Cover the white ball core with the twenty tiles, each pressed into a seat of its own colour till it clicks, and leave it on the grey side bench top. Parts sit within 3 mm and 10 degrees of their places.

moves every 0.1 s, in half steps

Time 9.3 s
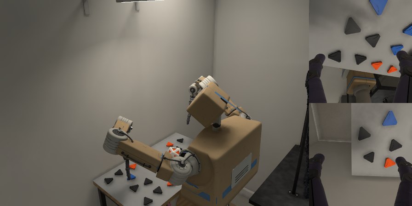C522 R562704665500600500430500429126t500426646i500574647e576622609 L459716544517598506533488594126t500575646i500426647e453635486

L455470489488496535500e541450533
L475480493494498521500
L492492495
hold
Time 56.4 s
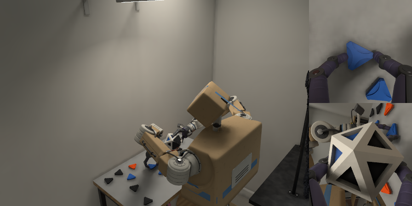C522 R521714607424522439505595529087t500450646i500553646e624667637 L484749594494597523595498532044t500531646i500470647e481657528

R508490499507498509500 L481464476502496498500t500490498i500514497
R512488501509498513500 L470444463505490490500
R514488502508498517500e515520496 L463428456510482485500
R512490501506498515500 L463414454512476479500
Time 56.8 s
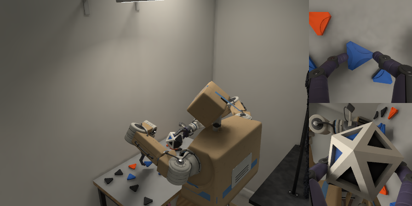C522 R523713608423519439496594534087t500450646i500553646e627668636 L478739588497596527592492539043t500530646i500470647e470649519

R508492501503498510500 L471408457511474475500
R504494500 L478402461509472473500
L487400468509472473500
L501394476509472473500
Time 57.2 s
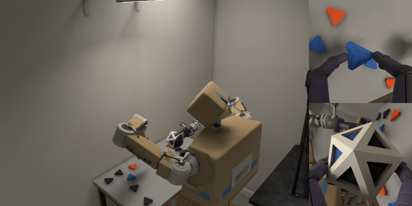C522 R524712609423516439491593535087t500450646i500553646e628669636 L474720580507593536579473555043t500530646i500470647e459641503

L514396485507474471500
L530398497507474471500
L544406507505474470500
L558416518505474468500
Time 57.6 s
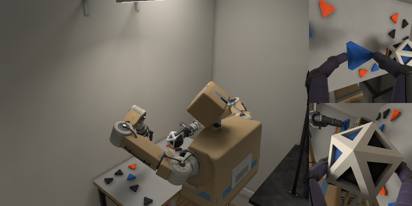C522 R524712608423516439491593535087t500450646i500553646e628670636 L481697581519588544557453567043t500530646i500470647e457635495

L569432530505476468500
L580456541503476468500
R500496496502500500500 L586474546503476468500
L581496547503478470500
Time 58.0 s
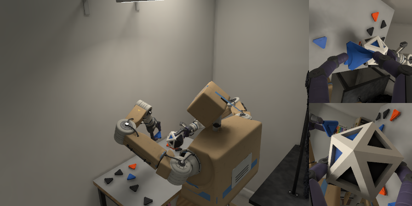C522 R524712608423516439491593536087t500450646i500553646e628669636 L498689590530581551533441574043t500530646i500470647e460636501

L572514544503482472500
L558526537503486476500
L547530529502488482500
L534526520503492488500
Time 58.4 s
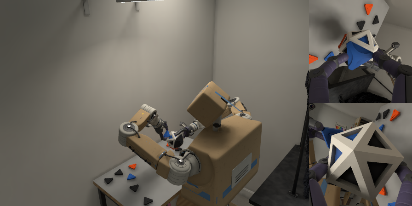C522 R524712608423516439491593536087t500450646i500553646e628669636 L509694598536576554517437576043t500530646i500470647e462643509

L523518511
L512508503
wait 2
L498498496
hold
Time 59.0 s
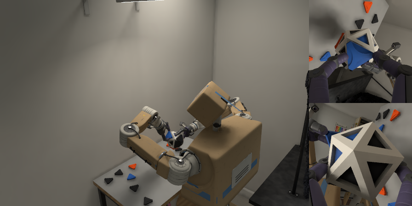C522 R524712608423516439491593536087t500450646i500553646e628669636 L512697600537574556515436576043t500530646i500470647e463646511

L504506498504496498500
L508512501506494497500
L510512503
L508508503502498498500
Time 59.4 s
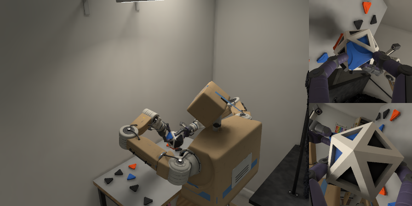C522 R524712608423516439491593536087t500450646i500553646e628669636 L513699601536572559512434574043t500530646i500470647e462649511

L510508503504498498500
L510508501504498498500
L510508501506496497500
L510508503506496497500
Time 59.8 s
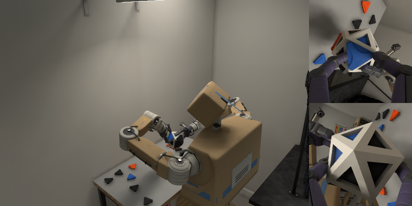C522 R524712609422517439492593536087t500450646i500554645e628669636 L514701602536570561510432573043t500530646i500470646e462651511

L508506503
L506502501504500498500
L500496496500502500500
R495492491 L497490494496502502500
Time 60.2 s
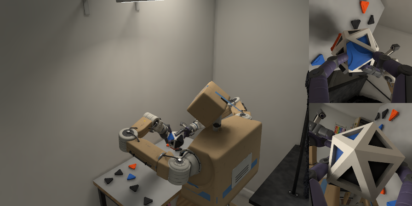C522 R524712609423517439492593536087t500451646i500554645e629669636 L515701602536569562509431572043t500530646i500470646e461652511

L496490496
hold
hold
L498496496t500495499i500507499
Lt500501500i500501500
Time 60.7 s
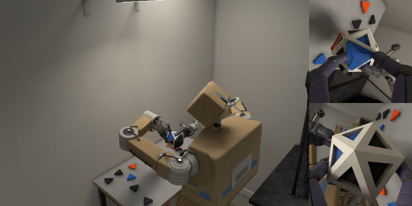C522 R524712609423516439491593536087t500451646i500554645e628669636 L514701602536571561510432573044t500530646i500470646e462651511

L498496496t500502500i500498500
L499496494t500504500i500496500
L495492491t500507500i500493500
L491488489t500505500
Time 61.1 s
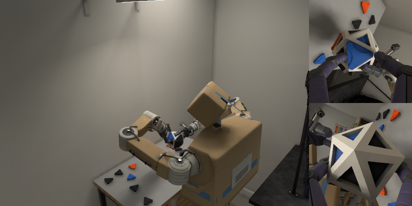C522 R524712608423516439491593536087t500451646i500554645e628669636 L513700601536571561510432573052t500535646i500466647e461650510

L489488487498502502500t500503500i500497500
L488492483496502504500
L491494487496502502500
hold
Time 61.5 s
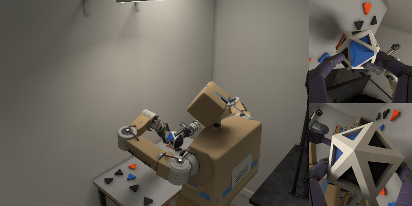C522 R524712608423516439491593536087t500451646i500554645e628669636 L511699599536572559511434574058t500537646i500463647e461649509

Rt500525498i500448490
hold
Lt500494500i500506500
L500498496t500488500i500512500
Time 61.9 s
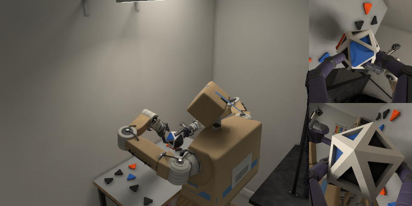C522 R524712608423516439491593536087t500451646i500554645e628669636 L511699599536572559511434574056t500536646i500464647e461649509

Lt500488500i500512500
Lt500488500i500512500
Lt500488500i500512500
Lt500497499i500503499
